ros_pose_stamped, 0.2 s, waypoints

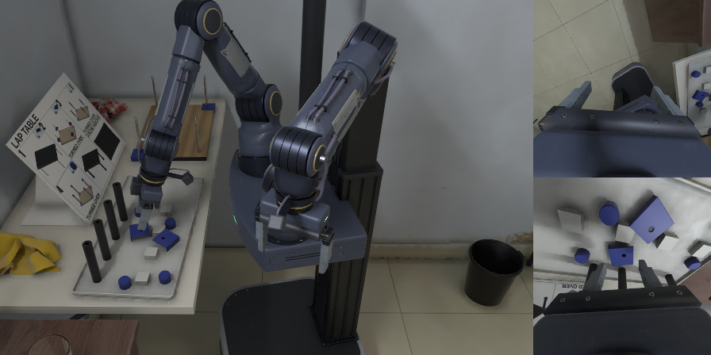R 422 38 63, 35 2 -94, -7 100 0, 59. L 124 449 268, 0 0 -100, 78 -62 0, 110. Base. Camera 303 1082 918, -16 -79 -59, -98 20 0
right_pose: {position: {x: 0.4216, y: 0.0375, z: 0.0629}, orientation: {x: -0.033, y: 0.984, z: 0.006, w: 0.177}}
right_gripper: {position: 0.0590}
left_pose: {position: {x: 0.1239, y: 0.4494, z: 0.2676}, orientation: {x: 0.901, y: 0.434, z: 0.001, w: 0.002}}
left_gripper: {position: 0.1100}
base: {forward: 0.0000, left: 0.0000, turn_left: 0.000}

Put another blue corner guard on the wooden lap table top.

right_pose: {position: {x: 0.4220, y: 0.0373, z: 0.0583}, orientation: {x: -0.033, y: 0.984, z: 0.006, w: 0.177}}
left_pose: {position: {x: 0.1241, y: 0.4491, z: 0.2676}, orientation: {x: 0.903, y: 0.429, z: -0.001, w: 0.001}}
base: {forward: 0.0006, left: 0.0003, turn_left: 0.000}
